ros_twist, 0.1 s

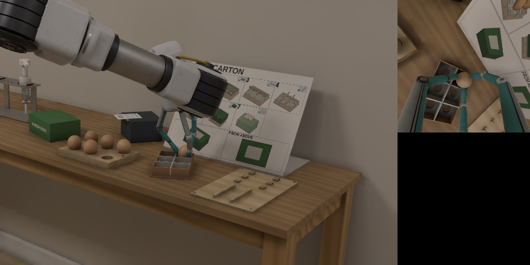R 692 -164 46, 31 -3 -95, 34 -93 14, 35, tips 0 -22 199, 21 12 200, -21 12 199. Base. Camera -710 -970 553, 85 46 -27, 49 -87 5

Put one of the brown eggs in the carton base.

twist: {linear: {x: 0.000, y: 0.000, z: 0.000}, angular: {x: 0.00, y: 0.00, z: 0.00}}
gripper: {position: 0.020}
thumb: {thumb_x: 0.000, thumb_y: -0.030, thumb_z: 0.000}
index: {index_x: 0.060, index_y: 0.030, index_z: 0.010}
middle: {middle_x: -0.050, middle_y: 0.020, middle_z: 0.010}
cmd_vel: {linear: {x: 0.000, y: 0.000}, angular: {z: 0.00}}
